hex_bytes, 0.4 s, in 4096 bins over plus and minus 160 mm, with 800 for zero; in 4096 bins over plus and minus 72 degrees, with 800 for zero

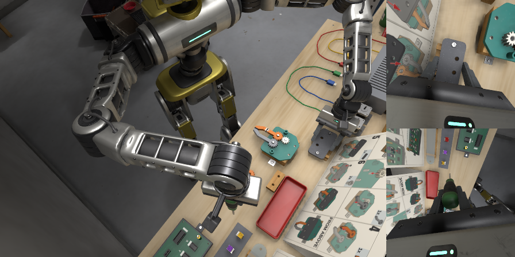R 1 606 151, 0 100 0, -96 0 26, 29. L 328 854 394, -27 90 -35, -78 1 63, 55. Base. Camera 881, -13 86 49, 99 15 0

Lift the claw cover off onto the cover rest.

800800800800800800FFF7F68048128018087FE5A6800800800
